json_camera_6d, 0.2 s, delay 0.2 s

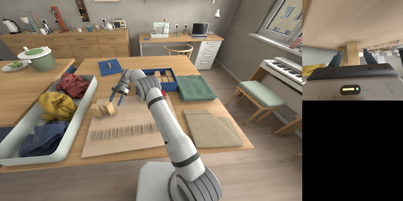R -260 13 772, -38 92 -8, 88 34 -34, 67. Base. Head 3 46. Camera 1465, 0 -70 -72
{"arm": {"position": [-0.260, 0.013, 0.772], "rotation": [0.285, 0.195, 0.939, 0.880, 0.335, -0.337], "gripper": 0.067}, "base": [0.000, 0.000, 0.000], "head": [0.049, 0.799]}

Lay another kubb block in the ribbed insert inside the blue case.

{"arm": {"position": [-0.274, 0.053, 0.774], "rotation": [0.278, 0.185, 0.943, 0.886, 0.330, -0.326], "gripper": 0.027}, "base": [0.000, 0.000, 0.000], "head": [0.048, 0.799]}
